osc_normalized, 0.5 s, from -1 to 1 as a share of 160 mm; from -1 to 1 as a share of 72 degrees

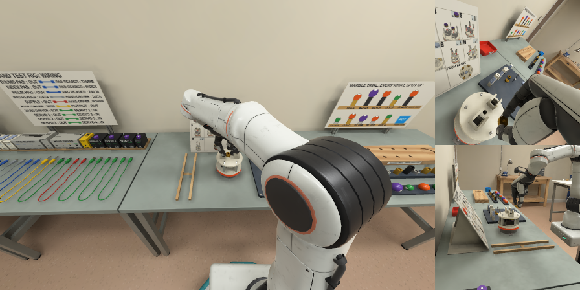R 549 113 161, 0 -1 -100, 25 -97 1, 9, tips 22 44 176, 22 84 178, 9 64 89, -14 60 80, -31 59 72. Base. Camera 27 158 620, 78 1 -62, 1 -100 0

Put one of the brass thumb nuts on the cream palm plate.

[-0.020, 0.079, -0.108, 0.003, 0.004, 0.023, 1.00, 0.000, 0.000, 0.000, 0.000, 0.000, 0.000, 0.000, 0.000, 0.000, 0.000, 0.000, 0.000, 0.000, 0.000, 0.000, 0.000, 0.000, 0.000]
